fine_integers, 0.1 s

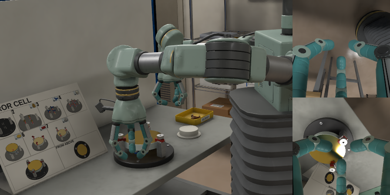R 394 -143 210, 0 0 -100, 41 91 0, 34, tips 0 -25 133, 22 12 133, -22 13 132. L 533 264 210, 0 0 -100, 0 -100 0, 29, tips 0 23 146, 20 -11 147, -19 -11 147. Base. Camera 491 1294 647, 0 -96 -27, -100 2 -6
39389,-14324,20978,6561,30693,12,3400,0,-2485,13261,2190,1213,13250,-2164,1276,13249,53348,26366,21040,31392,-5,-44,2925,0,2297,14628,1961,-1110,14675,-1933,-1127,14670,0,0,0

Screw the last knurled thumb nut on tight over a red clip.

39252,-14375,21080,6567,30723,-18,3393,0,-2503,13201,2248,1266,13196,-2174,1271,13247,53357,26386,21020,31400,-5,-45,2963,0,2320,14636,1996,-1120,14687,-1967,-1136,14682,-13,-14,2
